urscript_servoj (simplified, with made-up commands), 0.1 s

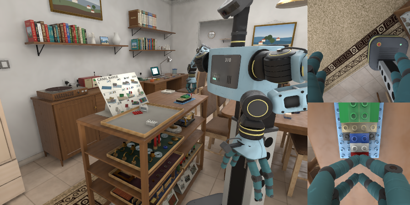R joints 60 130 -128 55 -31 59 139, -142 -740 70, 1 0 -100, 53 -85 0, 0, tips 18 -3 130, 19 6 130, -19 5 131, -19 -5 131. L joints 71 101 -91 137 -102 74 -52, 282 344 69, 0 0 -100, 0 -100 0, 112, tips 19 66 131, 19 -66 131, -19 -66 131, -19 66 131. Torso joints 735. Base. Camera 655 675 421, -28 -92 -27, -96 29 -2
right: servoj([1.0473, 2.2603, -2.2360, 0.9569, -0.5402, 1.0379, 2.4186])
right: rq_move(255)
right: set_thumb([0.018, -0.003, 0.130])
right: set_index([0.019, 0.006, 0.130])
right: set_middle([-0.019, 0.005, 0.131])
right: set_ring([-0.019, -0.005, 0.131])
left: servoj([1.2369, 1.7649, -1.5929, 2.3961, -1.7781, 1.2907, -0.9116])
left: rq_move(0)
left: set_thumb([0.019, 0.066, 0.131])
left: set_index([0.019, -0.066, 0.131])
left: set_middle([-0.019, -0.066, 0.131])
left: set_ring([-0.019, 0.066, 0.131])
set_torso([0.735])
set_base([0.000, 0.000, 0.0000])

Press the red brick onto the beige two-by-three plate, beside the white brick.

right: servoj([1.0847, 2.2387, -2.2718, 0.9325, -0.5405, 1.0299, 2.4154])
right: set_thumb([0.018, 0.018, 0.117])
right: set_index([0.019, -0.024, 0.109])
right: set_middle([-0.019, -0.028, 0.107])
right: set_ring([-0.019, 0.028, 0.107])
left: servoj([1.2378, 1.7634, -1.5913, 2.4010, -1.7794, 1.2945, -0.9054])
set_base([0.000, 0.000, -0.0004])
